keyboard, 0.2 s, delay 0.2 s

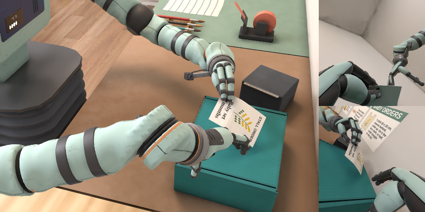R 107 493 446, 18 96 20, 87 -25 42, 81, tips 13 -11 103, 18 89 104, 3 90 105. L 139 464 597, 1 35 -94, -1 94 35, 0, tips 12 -35 104, 17 -45 104, 4 -42 105. Base. Camera 642, 0 63 78, 100 0 0

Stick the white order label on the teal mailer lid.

L> d2 s3 q2
